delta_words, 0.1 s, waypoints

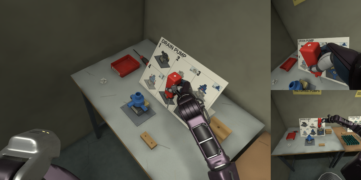R 150 607 527, -52 58 62, 75 -3 66, 36, tips 14 16 107, 18 66 106, 2 64 106, -11 65 102, -24 84 88. Base. Camera 891, 0 77 64, 100 0 0

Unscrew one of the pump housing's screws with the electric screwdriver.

R left 74 up 9 away 19 ccw 1 close 14t502530492i500490499m502484494r500499500l500500500 B500500500
